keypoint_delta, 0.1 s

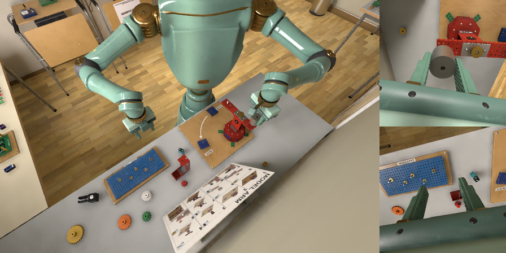R -198 681 361, 0 100 0, 80 0 60, 53. L 271 655 407, 0 100 0, -45 0 89, 38. Base. Camera 913, -1 87 49, 100 1 0

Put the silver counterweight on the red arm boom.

R500500500 L501503501504501490495501509 B500500500
